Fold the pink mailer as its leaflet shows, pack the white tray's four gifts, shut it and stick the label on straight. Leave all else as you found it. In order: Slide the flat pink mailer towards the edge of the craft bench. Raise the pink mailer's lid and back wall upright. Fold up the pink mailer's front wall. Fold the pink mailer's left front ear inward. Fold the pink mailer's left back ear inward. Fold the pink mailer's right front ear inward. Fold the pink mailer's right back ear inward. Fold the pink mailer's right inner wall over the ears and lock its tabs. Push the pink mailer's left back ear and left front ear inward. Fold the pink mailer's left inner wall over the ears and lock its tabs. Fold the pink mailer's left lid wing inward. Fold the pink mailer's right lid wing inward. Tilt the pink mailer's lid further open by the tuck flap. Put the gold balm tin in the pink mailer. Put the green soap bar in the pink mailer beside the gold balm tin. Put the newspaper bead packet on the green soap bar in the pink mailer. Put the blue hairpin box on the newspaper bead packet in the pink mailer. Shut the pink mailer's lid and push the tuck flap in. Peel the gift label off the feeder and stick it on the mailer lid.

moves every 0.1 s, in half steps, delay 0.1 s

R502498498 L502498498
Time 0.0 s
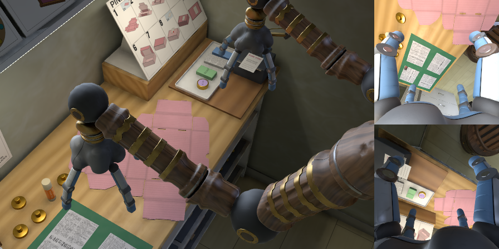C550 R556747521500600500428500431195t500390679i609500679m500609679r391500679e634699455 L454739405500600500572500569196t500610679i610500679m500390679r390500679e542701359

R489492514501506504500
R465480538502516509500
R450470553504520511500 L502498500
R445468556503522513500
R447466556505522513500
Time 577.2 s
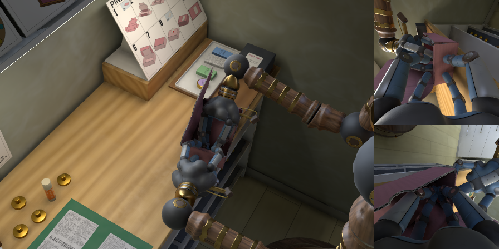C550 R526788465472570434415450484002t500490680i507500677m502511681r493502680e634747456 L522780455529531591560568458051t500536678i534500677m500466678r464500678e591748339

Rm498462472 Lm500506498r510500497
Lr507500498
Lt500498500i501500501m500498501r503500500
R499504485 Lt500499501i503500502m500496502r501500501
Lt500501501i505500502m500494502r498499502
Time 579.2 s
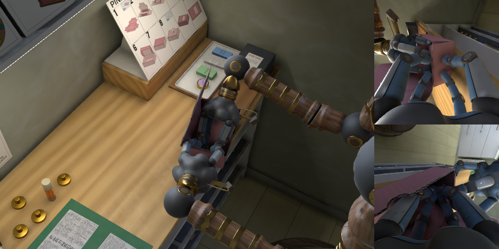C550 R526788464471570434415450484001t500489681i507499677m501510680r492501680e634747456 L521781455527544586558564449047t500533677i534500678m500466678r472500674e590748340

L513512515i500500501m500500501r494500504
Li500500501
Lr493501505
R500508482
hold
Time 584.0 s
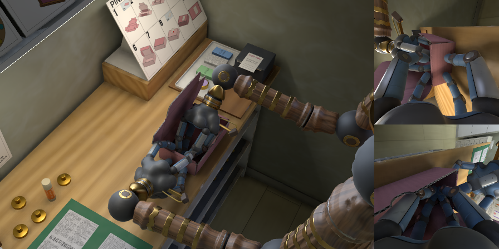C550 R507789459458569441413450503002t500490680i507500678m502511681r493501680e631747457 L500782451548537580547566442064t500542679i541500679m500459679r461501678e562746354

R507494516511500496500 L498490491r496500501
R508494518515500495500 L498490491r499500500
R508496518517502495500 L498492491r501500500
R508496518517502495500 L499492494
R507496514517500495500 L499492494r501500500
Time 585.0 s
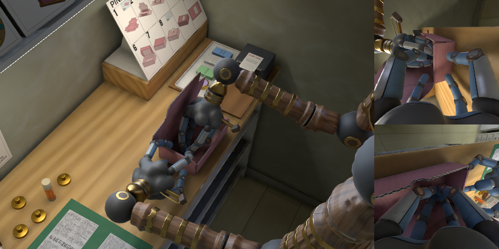C550 R510788467462583459410456494002t500490680i507500678m502511681r493501680e631747456 L499779448548536580547566442074t500547679i547500679m500454679r453500679e561746353

hold
hold
L503498497
L505496497
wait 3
R509496514503494497500 L484482480507500497500t500496500i495500500m500505500r505500500
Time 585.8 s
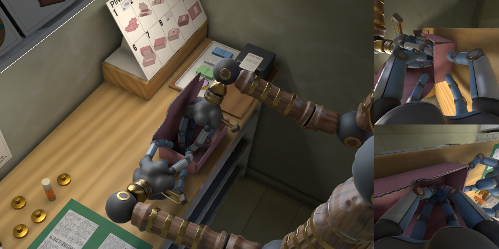C550 R510788467462583459410456494002t500490680i507500678m502511681r493501680e631747456 L499779448548536580547566442074t500547679i547500679m500454679r453500679e562746353

R517494528506488491500 L464466460515500495500t500495500m500506500r506500500
R517496534509486488500e476492536 L456462458518500494500t500495500i495500500m500506500r506500500
R516498532508488490500 L456464468518502494500t500495500i494500500m500505500r506500500
R518502532506494493500 L447460481518502494500t500495500
R516506530 L438456493518502492500t500495498i492500497m500508497r508500497
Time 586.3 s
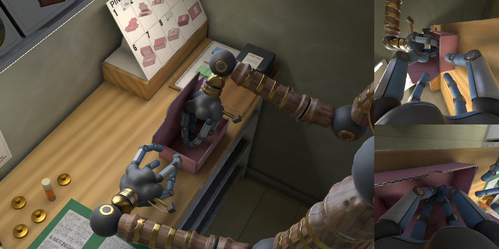C550 R513787474472588461408463484002t500490680i507500678m502511681r493501680e627745462 L490771440549524584550571450062t500541679i541500679m500460679r459500679e555744354

R510512521 L438458505518500494500t500499500i499500500m500501500r501500500
R504514509 L443464517516500493500
R502514502 L451472528511500496500t500501501
R502520502500500500500m498461471 L457480540504500499500r499500500
R500524502 L456486552
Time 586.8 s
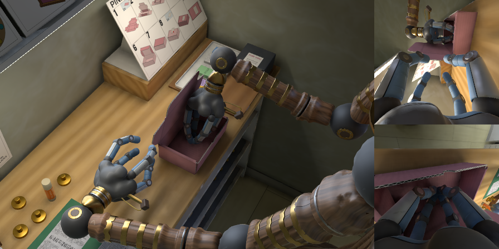C550 R516789478474588461408465483001t500491680i507501678m502512681r493502680e627745463 L474760443551508586554574461056t500538679i537500679m500463679r463500679e538737359

R500526500 L456490554
R500526500 L472494535
R498526500
hold
hold
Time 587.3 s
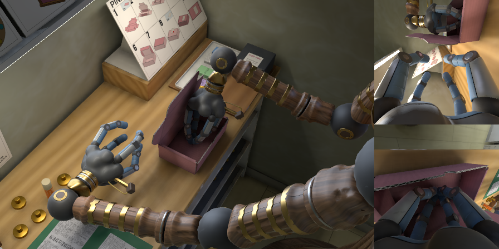C550 R516790478474588461408465483001t500493679i508502678m502513682r493504680e627745463 L465758453552507585555574461056t500538679i538500679m500463679r462500679e527730365

hold
hold
L500502502
L499502504
hold
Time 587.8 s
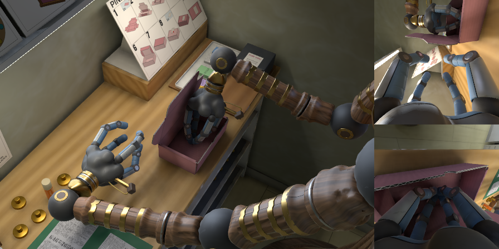C550 R516790478474588461408465483001t500493679i508502678m502513682r493504680e627745463 L465758453551508586555574461056t500538679i538500679m500463679r462500679e527731365

hold
hold
L510496510503500503500
L521494519505500507500
L526494520505500507500
L523494515505500507500
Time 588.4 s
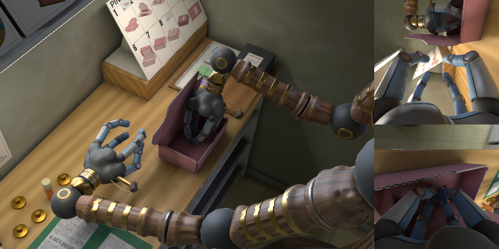C550 R516790478474588461408465483001t500493679i508502678m502513682r493504680e627745463 L467758455551508586553576462056t500538679i538500679m500463679r462500679e529732365

L522498511505500507500
L523500509505500507500
L522498505505500507500
L520500500503500505500
L521502496
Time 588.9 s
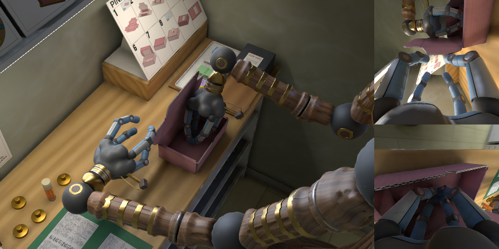C550 R516790478474588461408465483001t500493679i508502678m502513682r493504680e627745463 L473757457550508586547581465056t500538679i538500679m500463679r462500679e535735365

L524504493
L528506494
L528504496
L529504498t500501501
L528504502
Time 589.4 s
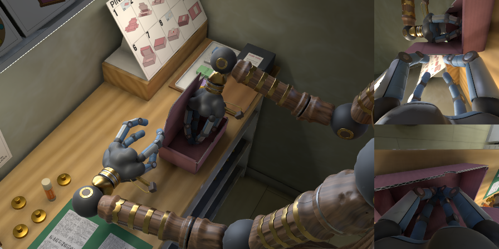C550 R516790478474588461408465483001t500493679i508502678m502513682r493504680e627745463 L480758456550508586546582466055t500537678i537499679m500463679r462500679e542739362

L527504508t500502501i501501500
L526504512
L526504514i502502500
L525504518
L522502521t500502501i503502501
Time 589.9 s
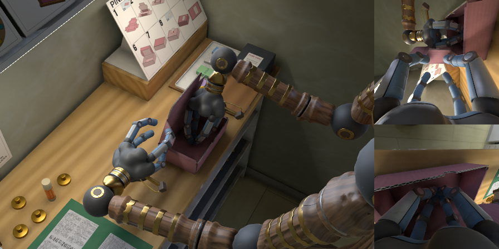C550 R516790478473588461408465483001t500493679i508502678m502513682r493504680e627745463 L486759457550508586546582466055t500537679i536499678m500463679r462500679e548741361

L520502523i504502502
L517502524t500499500i505502503
L513500527i505502503
L508498528t500499499i505501502
L504500528i501501500
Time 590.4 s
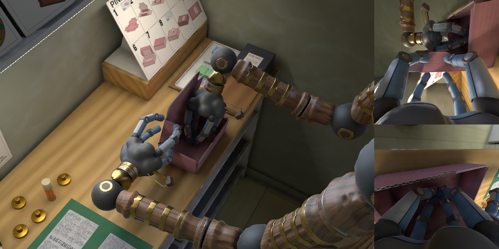C550 R516790478474588461408465483001t500493679i508502678m502513682r493504680e627745463 L491759463551507586546582466056t500538679i539501680m500463679r462500679e550742361

L505500517i501500500
hold
Li499499500
L500500502
Lt500501500i498499499m500503500r503500500
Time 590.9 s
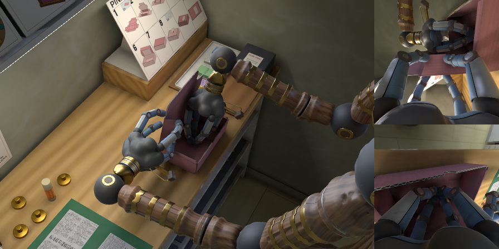C550 R516790478474588461408465483001t500493679i508502678m502513682r493504680e627745463 L492759466551507586546582466056t500538679i540501680m500463679r462500679e550742362

L501500504m500509500r508500500
L502500509i498499499m500513500r512500500
L504500511m500512500r512500500
L504500509t500495498i492500497m500505496r505500496
L504500509i492500497
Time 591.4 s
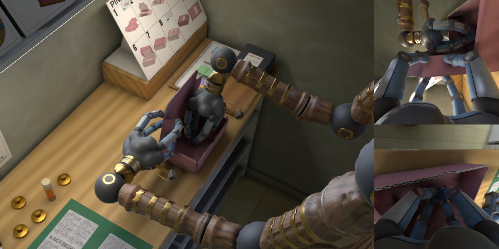C550 R516790478474588461408465483001t500493679i508502678m502513682r493504680e627745463 L492759467550507586546582466046t500539679i539500679m500473680r473500679e549741363

L504500509t500493499i490500498m500503497r501500498
hold
L502502502r502500500
L502502502t500497499i493500497m500505498r503500499
Lt500496499i491500497m500506498r505500499
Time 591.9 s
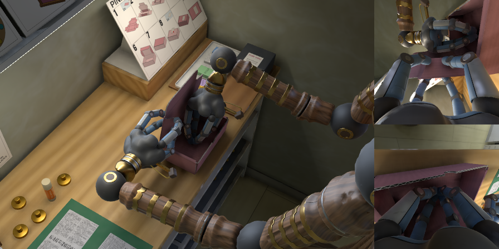C550 R516790478474588461408465483001t500493679i508502678m502513682r493504680e627745463 L493759469550507586546582466036t500532677i532500678m500476677r476500676e550741363

Lt500495498i490501496m500507497r505500498
Lt500495498i490501496m501507497r506500497
Lt500495499i489501496m501508497r507500497
Lt500496499i488501495m500508497r507500497
Lt500496499i490499496m500508496r507500497
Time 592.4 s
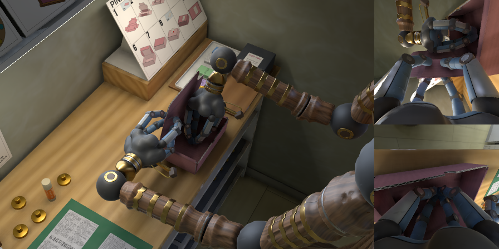C550 R516790478474588461408465483001t500493679i508502678m502513682r493504680e627745463 L493759469550507586546582466025t500525675i526501676m500481675r481500674e550741363

Lt500496498i490499496m500509496r508500497
Lt500495498i491499496m501509496r508501497
Lt500496498i491499496m501509496r509501496
Lt500496498i491499495m501510495r509501495
Lt500496499i490498495m500511494r510500495
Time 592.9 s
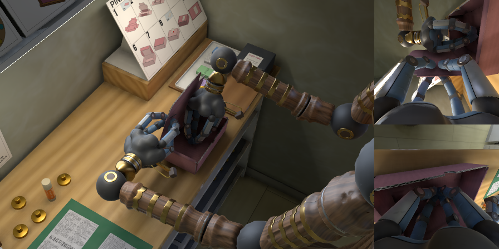C550 R516790478474588461408465483001t500493679i508502678m502513682r493504680e627745463 L493759469550507586546582466012t500519673i518501673m500487673r486500673e550741363

Lt500497499i493499496m500507496r507500496
Lt500500499i499499499m500501499r501500499
Lt500502500i501500500m500499500r499500500
Lt500502500i502500500m500498500r498500500
Lt500503500i502500500m500498500r498501500
Lt500503500i503499500m501498500r497501500
Lt500510502i510498502m501488501r487501502
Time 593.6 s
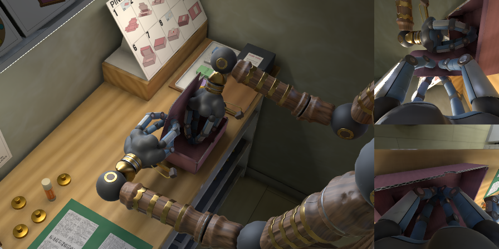C550 R516790478474588461408465483001t500493679i508502678m502513682r493504680e627745463 L493759469550507586546582466016t500521673i520503673m499485674r484499673e550741363

R498526500 Lt500516504i517497504m502478503r479502504
Lt500514504i520497505m502475504r480501504
Lt500507503i517497504m501484504r489500503
L498500498t500505502i512498503m500494502r496500502
L495500485t500500501i497500499m499503499r503500499
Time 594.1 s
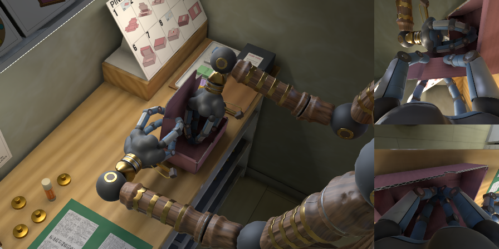C550 R516790478474588461408465483001t500493679i508502678m502513682r493504680e627745463 L493759469550507586546582466057t500537677i540500678m501461678r463500678e550741363

L490502471t500497499i489501497m499508498r507500498
L487502467i488501497m500507498r506500498
L487502467t500496499i491501498m500506499r505500499
L487502467i495500499m500503499r502500499
L486502468t500503501i505500502m500496502r494500502
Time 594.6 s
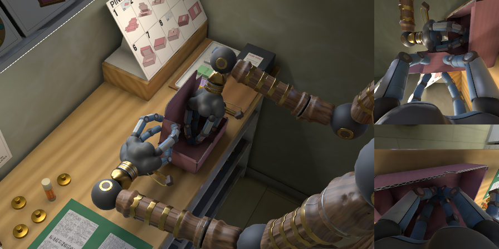C550 R516790478474588461408465483001t500493679i508502678m502513682r493504680e627745463 L490759461550507586546582466049t500535677i533500677m500467677r469500676e550742361

L486500468
L486500468t500503501
L489500467t500501501i502500501r497500501
L491502467
L494504470
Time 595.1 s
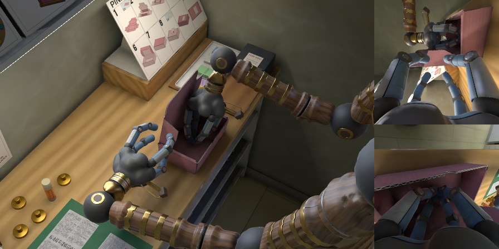C550 R516790478474588461408465483001t500493679i508502678m502513682r493504680e627745463 L486759452550507586546582466055t500538679i538500679m500463678r463500678e549742359

L496504469
L499502465
L502502470
L503502484
L501500496
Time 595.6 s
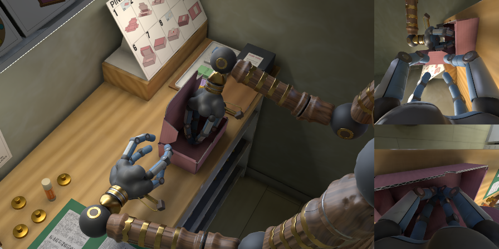C550 R516790478474588461408465483001t500493679i508502678m502513682r493504680e627745463 L485760443550507586546582466056t500538679i538500679m500463678r462500679e550742356

hold
hold
R500508500507504508500 L506496499493494494500
R504492501511506515500 L513494495486486491500t500497500i497500500m500502500r502500500
R511476498510504512500 L520492492483484492500t500495500i495500500m500504500r504500500
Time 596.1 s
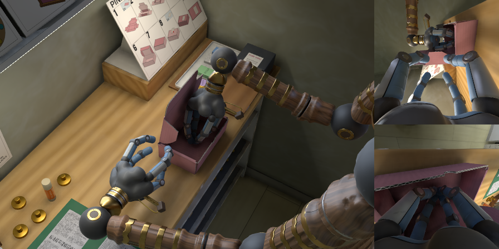C550 R516789479472588463408463483001t500492679i507502678m502513682r493503680e628746462 L485760442549509587548580465056t500538679i538500679m500463678r462500679e551743356

R515462495506502509500 L522490490484486497500t500495500i495500500r505500500
R515458495505500507500 L527490489485488505500t500495500i495500500m500504500r505500500
R515462497503500505500 L531490490485492513500t500495500i495500500m500504500r505500500
R516466501499502504500 L532492493486492517500t500495500i495500500m500504500r505500500
R518470504497502505500 L534494495486492517500t500495500i495500500m500504500r505500500
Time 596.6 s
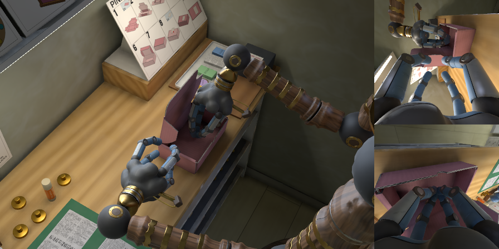C550 R518780478464588469411457482002t500491680i507501678m502512682r493503680e633747456 L491758440537523590552575459043t500530679i531500679m500468679r468500679e565747350

R518470510494500507500 L533494497486492517500t500495500i495500500m500504500r505500500
R519470514492498507500 L533494499486492517500t500495500i494500500m500504500r505500500
R523470519492498509500 L530496504484494517500t500495500i494500500m500504500r505500500
R524472521492500509500 L525496507482496517500t500495500i494500500m500505500r505500500
R524474519490500508500 L527498510482496517500t500495500i494500500m500505500r505500500
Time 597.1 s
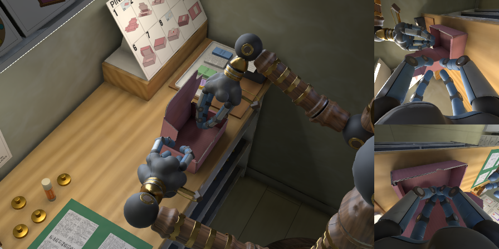C550 R523772481458583464414450485002t500491680i507501678m502512682r493503680e636747455 L499757439525542587542576451029t500523679i523500679m500474679r476500679e578748345

R524478521490498508500 L527498510482496517500t500494500i494500500m500505500r505500500
R522482523488498508500 L526498512483496515500t500494500i494500499m500505500r506500500
R521486525484498509500 L528496514481498514500t500494500i493500499m500505500r506500500
R520488529481498510500 L527498516480498516500t500494500i494500500m500505500r506500500
R520488533481498510500t500525483i469499477m498461471 L525498518482496517500t500494500i495500500m500505500r506500500
